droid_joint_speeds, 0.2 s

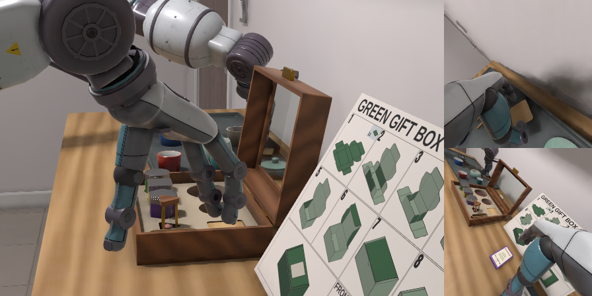R joints 95 88 -48 99 105 -69 -22, 647 -565 165, 0 0 -100, 85 53 0, 119, tips 21 -14 152, 30 130 154, 6 130 155. L joints 135 25 -119 67 75 -87 113, 948 257 29, -1 0 -100, -34 -94 0, 35, tips 24 -20 141, 23 -96 142, 9 -54 93. Torso joints 356. Base. Camera 582 -1235 423, 17 95 -26, 98 -17 1

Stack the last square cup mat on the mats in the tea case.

[0.00, 0.00, 0.00, 0.00, 0.00, 0.00, 0.00, 0.00, 0.000, 0.000, 0.000, 0.000, 0.000, 0.000, 0.000, 0.000, 0.000, -0.04, -0.01, 0.00, -0.02, -0.02, 0.02, 0.01, 0.71, 0.000, 0.000, 0.000, 0.000, 0.000, 0.000, 0.000, 0.000, 0.000, 0.000, 0.000, 0.000, 0.00]
